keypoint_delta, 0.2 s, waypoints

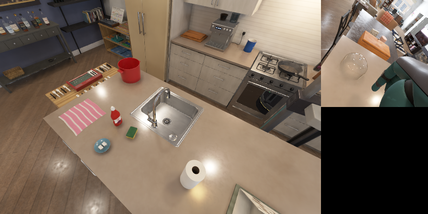R 1310 631 167, 5 100 -7, 60 -9 -80, 16, tips 15 23 122, 15 72 123, 6 37 87, -9 31 79, -18 32 70. Base. Camera 1932, 2 76 65, 100 -2 0

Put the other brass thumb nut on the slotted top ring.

R502500500500500500500500500 B517552480
